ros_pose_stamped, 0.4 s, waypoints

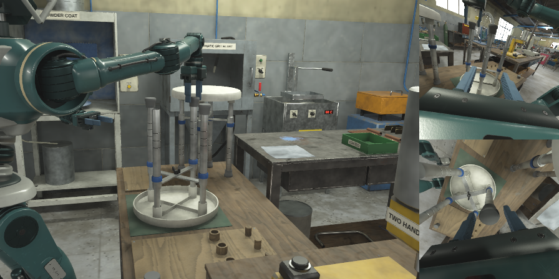R 622 -188 405, 0 0 -100, 99 12 0, 62. L 459 143 292, 12 -99 0, -99 -12 0, 56. Base. Camera -476 -1082 607, 78 58 -25, 60 -80 2
right_pose: {position: {x: 0.6222, y: -0.1884, z: 0.4048}, orientation: {x: 0.664, y: 0.748, z: 0.000, w: 0.000}}
right_gripper: {position: 0.0624}
left_pose: {position: {x: 0.4585, y: 0.1430, z: 0.2920}, orientation: {x: 0.528, y: -0.470, z: 0.530, w: 0.468}}
left_gripper: {position: 0.0556}
base: {forward: 0.0000, left: 0.0000, turn_left: 0.000}

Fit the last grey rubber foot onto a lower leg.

right_pose: {position: {x: 0.6037, y: -0.2003, z: 0.4463}, orientation: {x: 0.667, y: 0.745, z: 0.002, w: -0.002}}
left_pose: {position: {x: 0.4584, y: 0.1431, z: 0.2922}, orientation: {x: 0.531, y: -0.465, z: 0.531, w: 0.469}}
base: {forward: 0.0002, left: 0.0003, turn_left: 0.000}
